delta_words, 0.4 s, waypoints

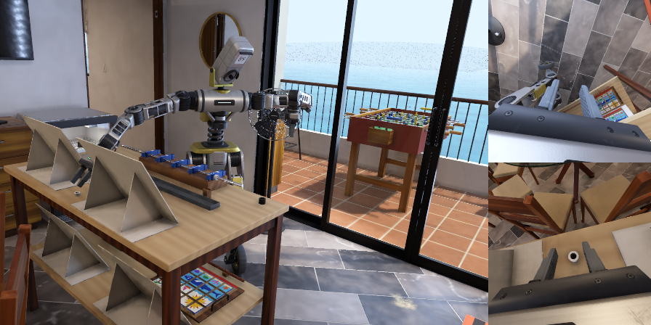R -659 552 1451, -47 71 -53, -75 0 66, 48. L 280 420 2002, 0 100 0, 0 0 -100, 40. Base. Camera 610, 1 29 96, 100 -5 0

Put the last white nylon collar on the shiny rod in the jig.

R down 40 tipaway 0 L right 0 B500500500
